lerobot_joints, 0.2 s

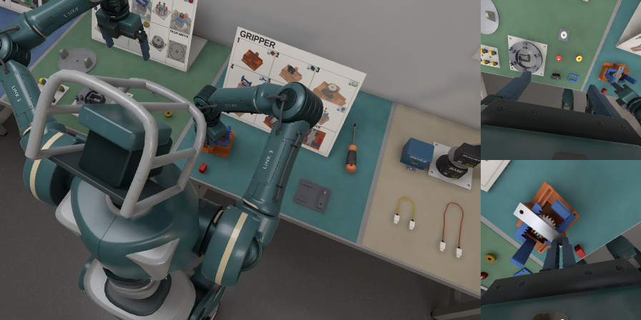R joints 120 3 -126 103 -62 54 108, 380 13 70, -1 -1 -100, -46 -89 1, 8. L joints 117 56 -93 94 -72 109 -138, 444 302 282, -1 0 -100, 1 -100 0, 110. Torso joints 330. Base. Camera -153 -279 1040, 46 16 -87, 40 -92 4
{"right_j1.pos": 119.7, "right_j2.pos": 2.8, "right_j3.pos": -126.0, "right_j4.pos": 102.8, "right_j5.pos": -62.2, "right_j6.pos": 54.4, "right_j7.pos": 108.2, "right_grip.pos": 7, "left_j1.pos": 117.0, "left_j2.pos": 55.6, "left_j3.pos": -92.6, "left_j4.pos": 94.4, "left_j5.pos": -72.4, "left_j6.pos": 108.8, "left_j7.pos": -138.1, "left_grip.pos": 100, "t1.pos": 330.3, "forward.pos": 0.0, "left.pos": 0.0, "turn_left.pos": 0.0}

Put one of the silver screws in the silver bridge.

{"right_j1.pos": 123.1, "right_j2.pos": 0.0, "right_j3.pos": -129.7, "right_j4.pos": 102.8, "right_j5.pos": -57.1, "right_j6.pos": 50.7, "right_j7.pos": 135.0, "right_grip.pos": 0, "left_j1.pos": 117.0, "left_j2.pos": 55.6, "left_j3.pos": -92.5, "left_j4.pos": 94.4, "left_j5.pos": -72.4, "left_j6.pos": 108.8, "left_j7.pos": -138.1, "left_grip.pos": 100, "t1.pos": 330.1, "forward.pos": 0.0, "left.pos": 0.0, "turn_left.pos": 0.0}
